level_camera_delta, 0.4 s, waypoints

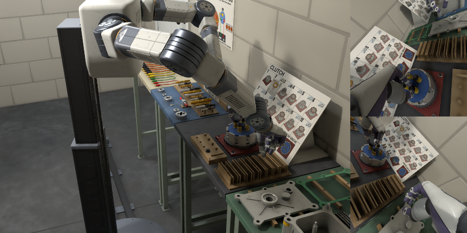R 292 724 1113, 0 100 0, 72 0 69, 10, tips 15 34 124, 23 59 125, 6 59 126, -10 40 66, -21 39 59. L 236 768 1438, -1 100 1, -91 -2 42, 0, tips 15 -36 124, 16 -58 125, 7 -44 65, -10 -41 57, -22 -41 52. Base. Camera 1746, -1 46 89, 100 2 0

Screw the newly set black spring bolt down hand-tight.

R500500499501500499500t500500500r500500500l501500499 L500498498499506500501t500502500i500498500m500500501r500501500l500500500
